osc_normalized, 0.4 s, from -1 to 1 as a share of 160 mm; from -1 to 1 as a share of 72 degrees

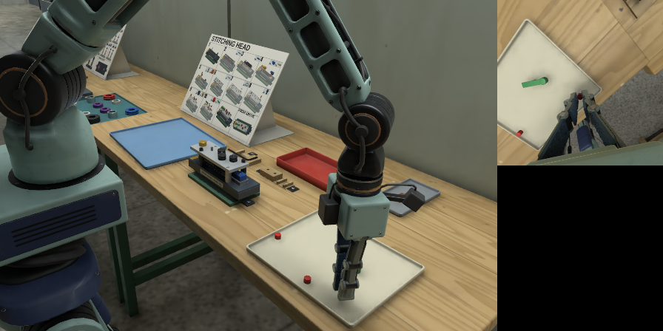R 343 -372 45, 0 0 -100, -50 -87 0, 12. Base. Camera -107 -693 522, 55 71 -45, 79 -61 1

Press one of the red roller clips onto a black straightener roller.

[0.058, 0.284, 0.413, 0.000, 0.000, 0.098, 0.89, 0.000, 0.000, 0.000]
